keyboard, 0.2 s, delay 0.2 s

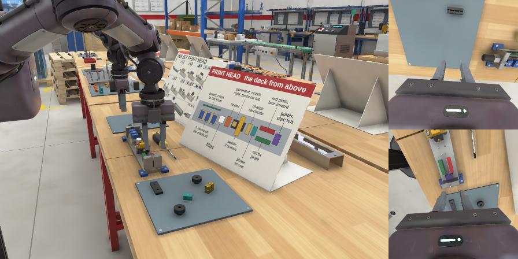R -112 335 809, 0 100 0, 97 0 22, 34. L -292 342 1219, 0 100 0, 37 0 -93, 36. Base. Camera 1329, 0 34 94, 100 0 0

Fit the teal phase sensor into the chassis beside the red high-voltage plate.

R> d27 f11 s41 e5
